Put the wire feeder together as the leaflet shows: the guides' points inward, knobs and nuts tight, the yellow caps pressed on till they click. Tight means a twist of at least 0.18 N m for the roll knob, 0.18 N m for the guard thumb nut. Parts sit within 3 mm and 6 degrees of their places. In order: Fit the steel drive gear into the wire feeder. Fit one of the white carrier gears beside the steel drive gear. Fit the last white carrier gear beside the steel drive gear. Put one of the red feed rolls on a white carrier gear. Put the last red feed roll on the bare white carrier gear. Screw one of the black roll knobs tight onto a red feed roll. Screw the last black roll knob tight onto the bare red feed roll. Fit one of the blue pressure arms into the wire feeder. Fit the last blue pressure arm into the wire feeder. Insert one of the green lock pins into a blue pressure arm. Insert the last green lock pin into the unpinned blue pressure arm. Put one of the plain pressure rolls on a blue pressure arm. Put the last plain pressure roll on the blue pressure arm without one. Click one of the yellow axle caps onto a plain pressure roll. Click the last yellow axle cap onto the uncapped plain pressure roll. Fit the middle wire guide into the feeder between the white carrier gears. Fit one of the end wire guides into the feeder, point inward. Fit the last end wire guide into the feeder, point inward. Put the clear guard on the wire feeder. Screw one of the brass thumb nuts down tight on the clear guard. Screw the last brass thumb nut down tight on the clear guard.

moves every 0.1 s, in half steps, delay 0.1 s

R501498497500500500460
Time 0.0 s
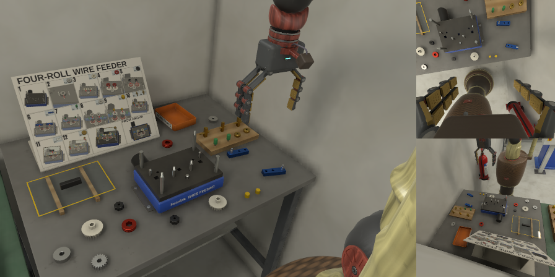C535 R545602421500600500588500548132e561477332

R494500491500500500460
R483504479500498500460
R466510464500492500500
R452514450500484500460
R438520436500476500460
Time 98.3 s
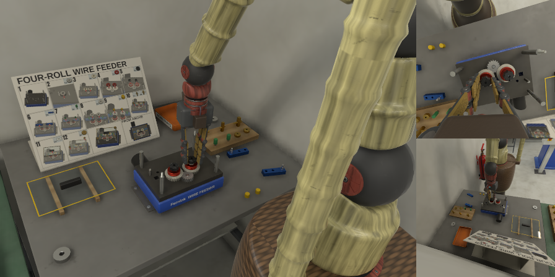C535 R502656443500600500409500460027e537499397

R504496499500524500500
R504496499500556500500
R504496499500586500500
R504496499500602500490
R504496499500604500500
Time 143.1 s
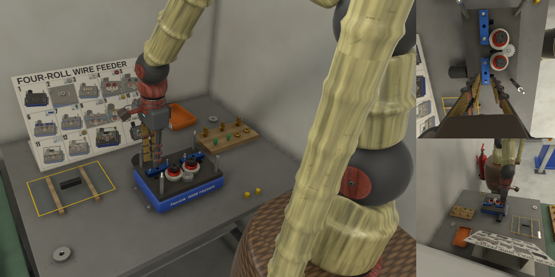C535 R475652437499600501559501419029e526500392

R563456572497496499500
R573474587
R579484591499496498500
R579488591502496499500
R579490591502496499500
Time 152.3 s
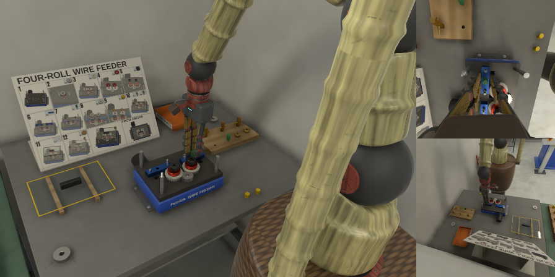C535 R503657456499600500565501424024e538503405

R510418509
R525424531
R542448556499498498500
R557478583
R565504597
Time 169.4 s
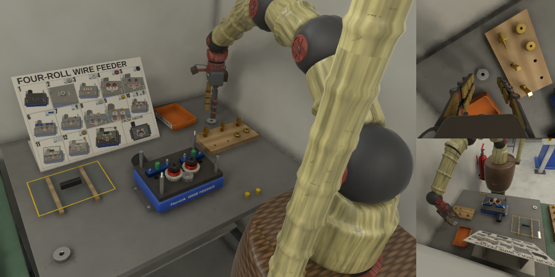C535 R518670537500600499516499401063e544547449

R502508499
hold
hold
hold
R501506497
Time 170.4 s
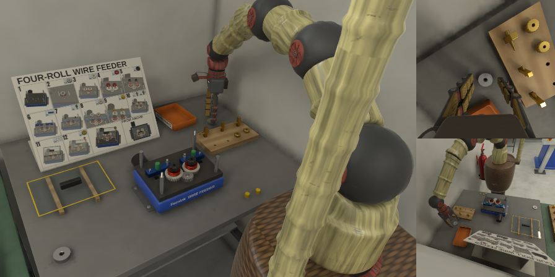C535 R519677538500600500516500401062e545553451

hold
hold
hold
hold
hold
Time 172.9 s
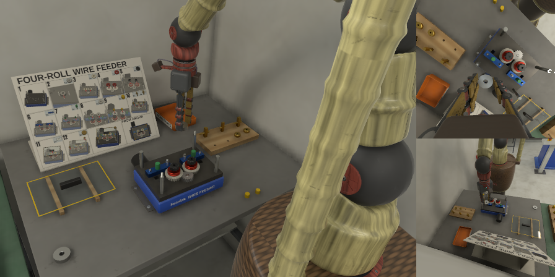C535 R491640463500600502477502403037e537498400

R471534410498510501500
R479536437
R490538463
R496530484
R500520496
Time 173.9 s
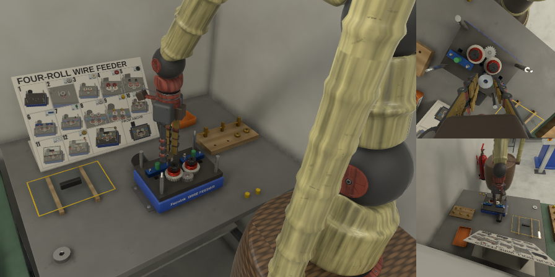C535 R483653442500600501470500405037e530500395

R504498500
hold
hold
hold
R503496501
R501498502
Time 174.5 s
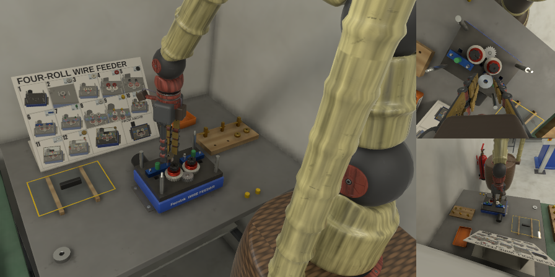C535 R484653443500600500470500405037e530501395

R501498502
R503498501
R502500499
R504504499
R504506499
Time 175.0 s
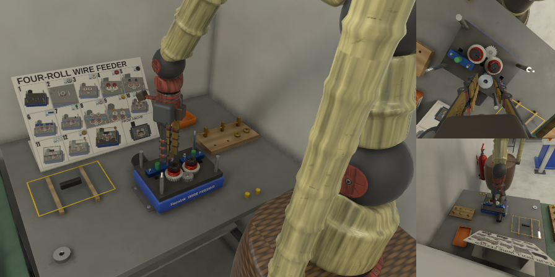C535 R483654443500600500470500405037e529501396

R502506499
R502504499
R502504499
R502504499
R502504499
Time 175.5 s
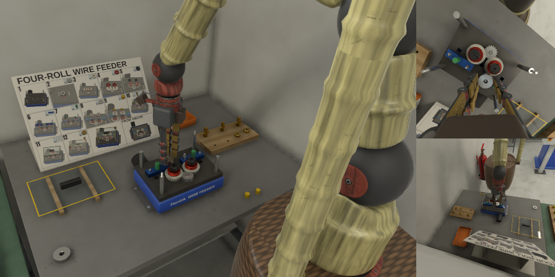C535 R483656443500600500470500405037e528503397

R502502499
hold
hold
R504496499
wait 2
R504500499
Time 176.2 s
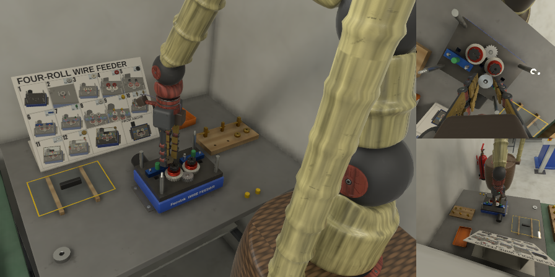C535 R483657443500600501470500405037e528503397

R506506498500500500511
R506508498
R504504499
hold
hold
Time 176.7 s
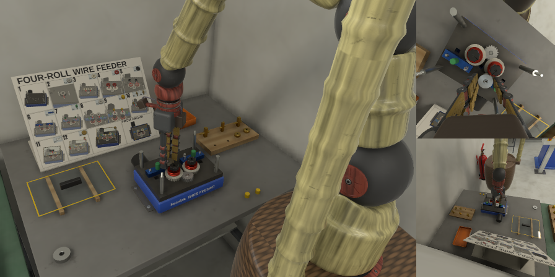C535 R484659443500600500470500405042e527504398

hold
hold
hold
R502480499
R501460497500500500514
R496438491500498500500
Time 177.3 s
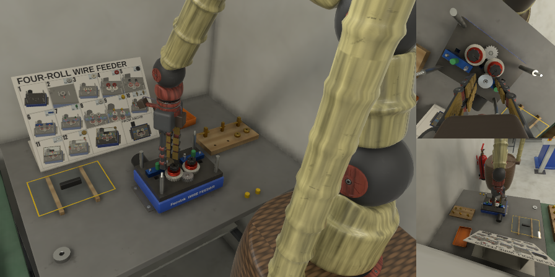C535 R484658443500600500470500405049e528504397

R487426479500494500500
R469434454500486500500
R451454431500478500500
R442474424500474500500
R442490426497472499500
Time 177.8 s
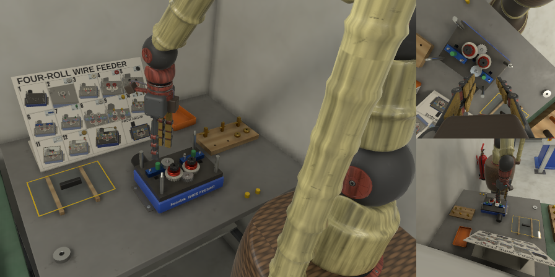C535 R477643434500600501480501402058e531495387

R442512426497470499500
R442528424498470501500
R439540417499468503500
R435542412499466503500
R432544411498464501500
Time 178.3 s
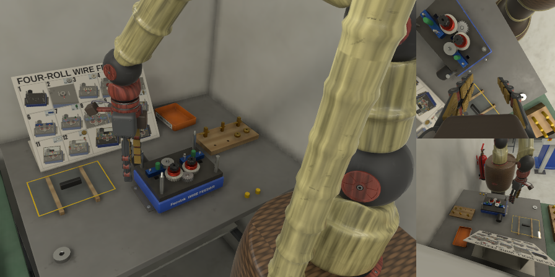C535 R460647413500600501507501400063e521498379

R433542413498464501500
R435544412499464503500
R435544412499464503500
R435544412499466503500
R436542416499468503500
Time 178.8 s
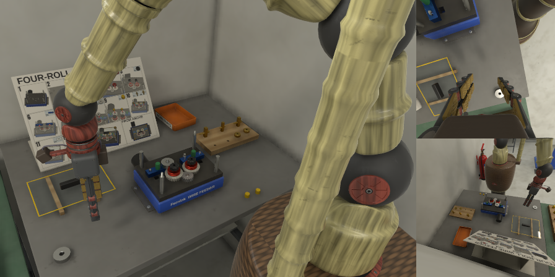C535 R442659389501600501540501408063e505507370

R445540427499476503500
R455536442498486501500
R473532465
R489526483497498503500
R500514494
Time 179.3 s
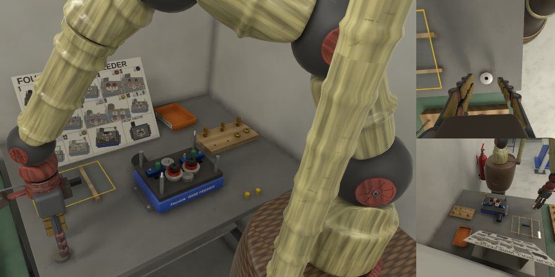C535 R428670372501600501556500417063e493518362

hold
R502496499
hold
R502500499
R502506499
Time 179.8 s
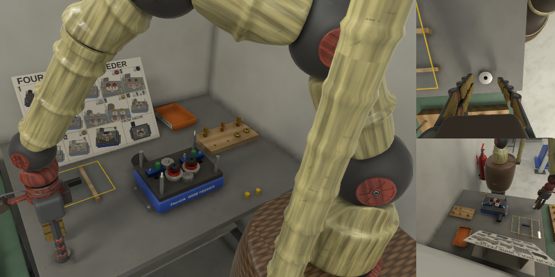C535 R428673372500600500556500417063e492519362

R504514500
R504518500
R502518499502500499466
R502514499
R502510499
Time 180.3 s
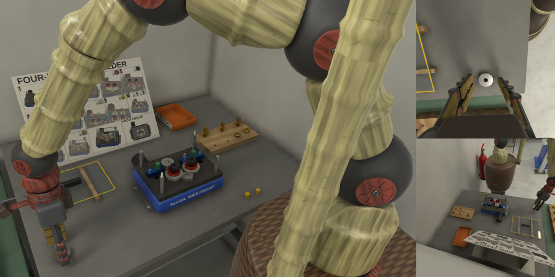C535 R428677372500600500556500417063e490522362

R504504499
hold
hold
hold
hold
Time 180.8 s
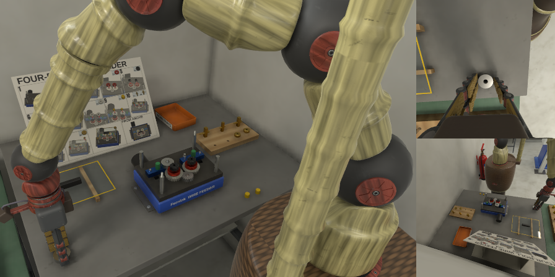C535 R428679372500600501556500417038e490524362

hold
R503480501
R506462504
R518446519499496503500
R536442537500492500500
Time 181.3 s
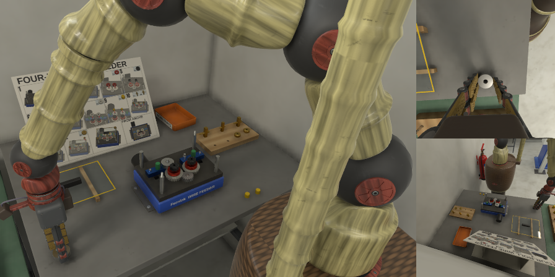C535 R428676372500600501556501417038e491521362

R553442558500484500500
R562446570499478498500
R566448575499474498500
R567450577501472497500
R569450576502472499500
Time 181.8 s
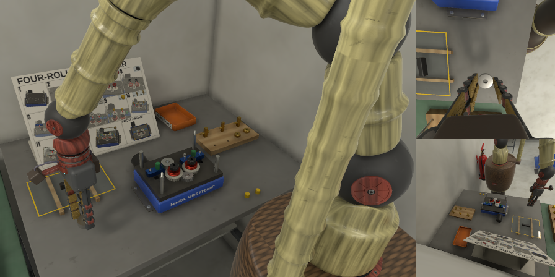C535 R441661388499600500568500427038e505508370

R569448576502470499500
R569448576501470497500
R569448576501470497500
R567450577501470497500
R567450577501472497500
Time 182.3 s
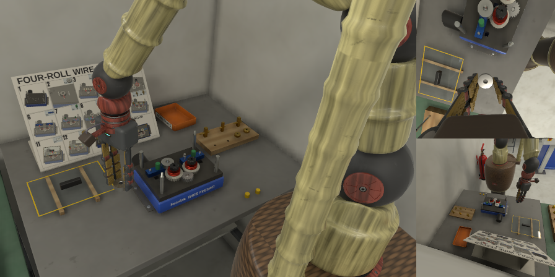C535 R459648408499600500586501448038e521498377

R565456571501474497500
R562466568502474499500
R562488570502474499500
R565506575502474499500
R568518578501474497500
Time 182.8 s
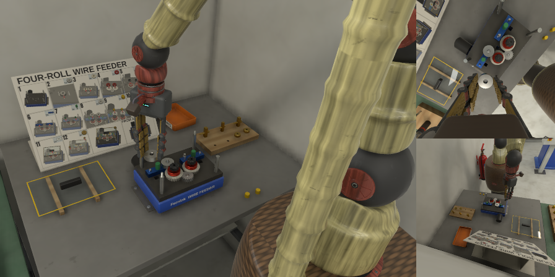C535 R476640428499600500596501471038e533493383

R569520582502474499500
R567522577502480499500
R558522565502486499500
R541526544504492499500
R523532525
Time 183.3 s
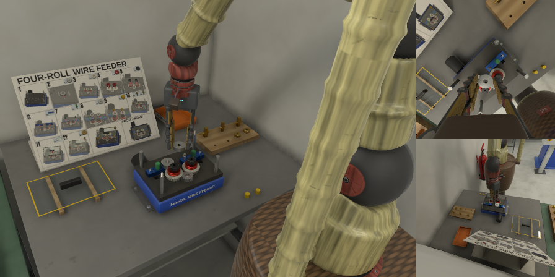C535 R493646448499600499600501491038e537496395

R511528511
R503518503
R502508499
hold
hold
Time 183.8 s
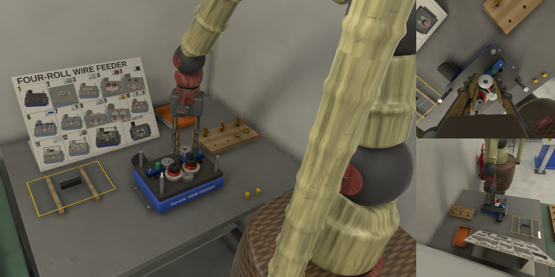C535 R496653452500600501600500492038e536500399

hold
R502498499
R502500499
R502504499
R502506499
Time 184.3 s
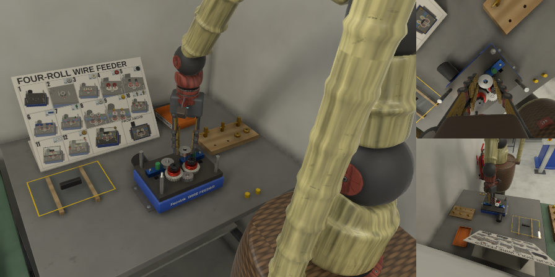C535 R496653452500600501600500492038e536500400

R504506499
R504504499
R504504499
R502506499
R502506499
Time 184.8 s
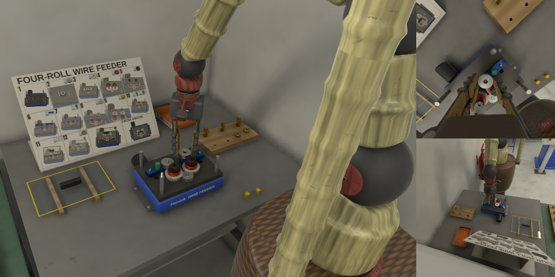C535 R496656452500600501600500492038e535502401

R502506499
hold
hold
hold
hold
hold
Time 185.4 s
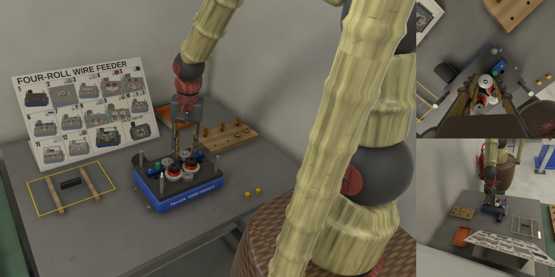C535 R496657452500600501600500492038e534503401

R504502499
R504506499500500500510
R502506499500500500506
R502502499
R502500499
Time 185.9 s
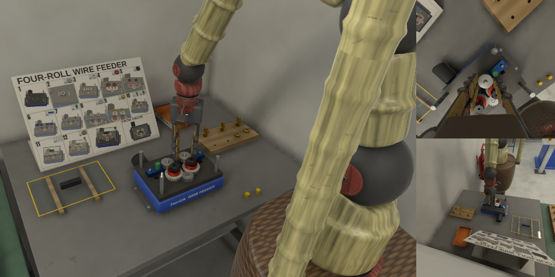C535 R496659452500600501600500492038e534504402

hold
hold
hold
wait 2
R504478499
R506458498500500500496
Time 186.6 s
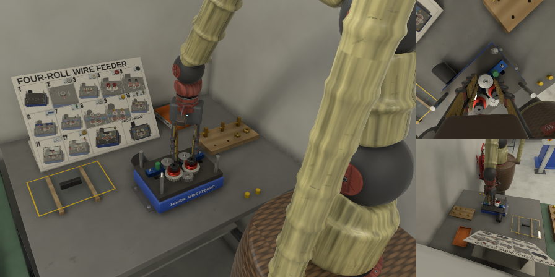C535 R496659451500600501600500492044e534504402

R519440493
R537438485498504501500
R568448477500510500500
R599466467500514500500
R616484462498516501500
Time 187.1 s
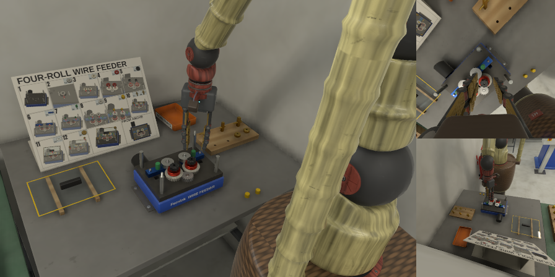C535 R507646448500600501599501487040e542494394

R618496461497518499500
R616514462499518496500
R609534465499518498500
R590566471499518498500
R568590477501518497500
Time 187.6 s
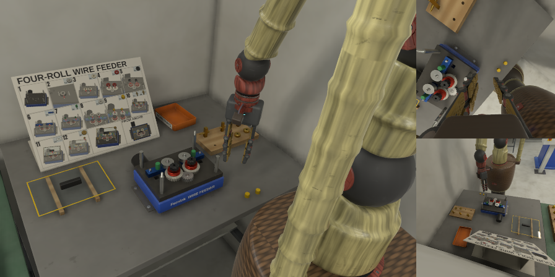C535 R536650438498600501596502471040e557489388

R551594482500514496500
R538580487499510498500
R522558491
R513538495502502499500
R506518498
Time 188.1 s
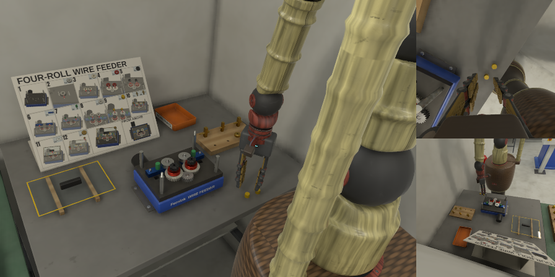C535 R547671435500600500592500462040e557501402

hold
hold
hold
R501508497
R501518497
